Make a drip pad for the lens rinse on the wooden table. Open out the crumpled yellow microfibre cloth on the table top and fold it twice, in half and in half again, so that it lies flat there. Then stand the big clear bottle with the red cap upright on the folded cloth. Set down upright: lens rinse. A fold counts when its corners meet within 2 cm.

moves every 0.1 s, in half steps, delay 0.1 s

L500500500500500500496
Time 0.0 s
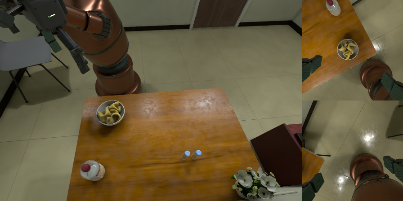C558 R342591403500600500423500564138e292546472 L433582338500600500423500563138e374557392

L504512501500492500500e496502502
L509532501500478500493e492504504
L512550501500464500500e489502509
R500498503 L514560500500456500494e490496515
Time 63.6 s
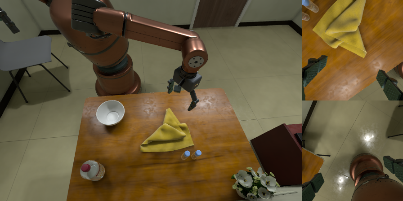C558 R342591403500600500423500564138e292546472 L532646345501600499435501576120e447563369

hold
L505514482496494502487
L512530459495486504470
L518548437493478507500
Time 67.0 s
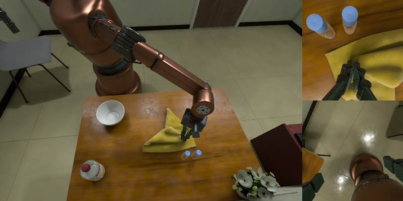C558 R342591403500600500423500564138e292546472 L541681311493598484409500542003e475588369

hold
L489478509505502496500e477480494
L479452519513502492500
L463418532520502489500
L452396544525502488500
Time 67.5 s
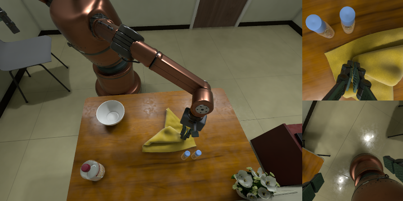C558 R342591403500600500423500564138e292546472 L540679312494599486410501543003e472585368

L442390554521504491500
L436394563516504494500
L430400571510504497500
L426410577506504499500e398424516
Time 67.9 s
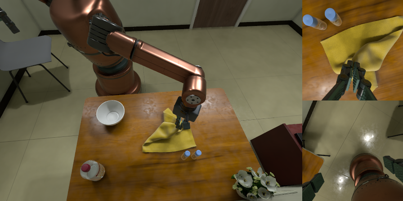C558 R342591403500600500423500564138e292546472 L529659321501600498411502545003e449571364

L423430585503504500500
L422454589502504501500
L427486593503506502500
L431514591503506502500
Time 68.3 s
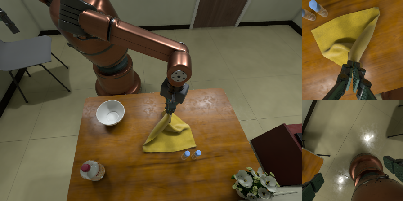C558 R342591403500600500423500564138e292546472 L518648334502600498411502546003e436562368

L436538587
L440554582502504501500e455474519
L446564577502504501500e468478517
L449570572502504501500e481484513
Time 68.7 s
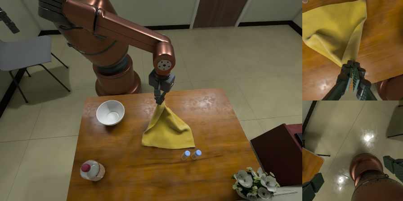C558 R342591403500600500423500564138e292546472 L506653348501600499413501549003e425556371

L455576567503504500500e489490509
L458580559
L465578549
L471572541500502500500
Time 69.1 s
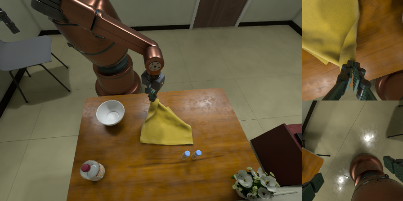C558 R342591403500600500423500564138e292546472 L498666360501600499414501551003e423553373

L477566533
L483560525500502500500
L488540516
L494520508
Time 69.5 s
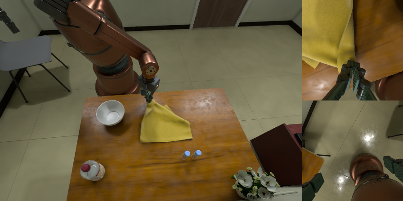C558 R342591403500600500423500564138e292546472 L494678366500600499414501551003e426554373

hold
L499500502500502500500
hold
hold
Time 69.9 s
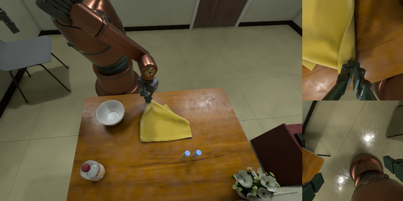C558 R342591403500600500423500564138e292546472 L493681367501600499414501552003e427554373

L500500500500500500522
hold
hold
L503498500
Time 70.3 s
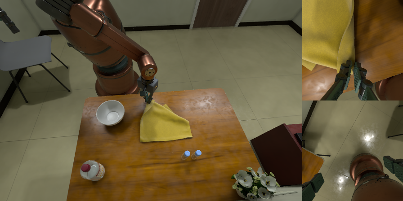C558 R342591403500600500423500564138e292546472 L493681367501600499415501552015e427554373

hold
hold
hold
hold
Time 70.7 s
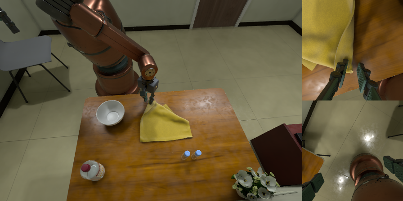C558 R342591403500600500423500564138e292546472 L494681367501600499415501552026e427554373

L499494502500500500504
L499476502
L500452500500500500510
L507430500
L514416500500500500519e470484515
